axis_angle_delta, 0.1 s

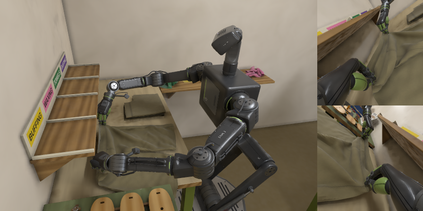R 655 -194 78, 22 12 -97, 42 88 21, 0, tips 18 62 116, 25 48 123, 5 44 121, -10 43 56, -22 42 51. L 659 163 79, 20 -24 -95, -53 79 -31, 0, tips 14 -42 124, 24 -47 125, 6 -49 125, -10 -43 56, -22 -42 51. Base. Camera 563 908 844, -18 -84 -52, -98 21 1

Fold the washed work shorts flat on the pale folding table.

right position: 1.1 -0.1 -1.1; rotation: 0.09 -0.34 -0.94 2.7; thumb: 0.1 1.3 -1.0; index: -0.5 -1.2 -0.6; middle: -0.1 -0.9 -0.6; ring: 0.0 0.0 0.0; little: 0.0 0.0 0.0
left position: 1.0 0.2 -1.3; rotation: 0.44 -0.49 0.75 3.3; thumb: 0.6 -3.9 -2.3; index: -0.8 1.9 -1.0; middle: -0.2 1.9 -1.2; ring: 0.0 0.0 0.0; little: 0.1 0.1 0.0
